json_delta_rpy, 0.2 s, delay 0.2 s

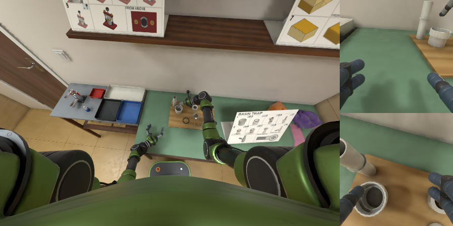R 634 -141 916, 51 15 -85, 28 -96 0, 91, tips 0 -55 145, 12 53 147, -12 53 147. L 440 104 839, 94 -24 -24, -25 -97 0, 90, tips 0 54 146, 12 -53 146, -12 -53 146. Base. Camera 96 -1 1764, 46 -1 -89, -2 -100 0

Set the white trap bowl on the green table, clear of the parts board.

{"right": {"position": {"x": -9.9, "y": 11.2, "z": 0.3}, "rotation": {"roll": 0.0, "pitch": 0.1, "yaw": 0.5}, "grip": 0.73}}
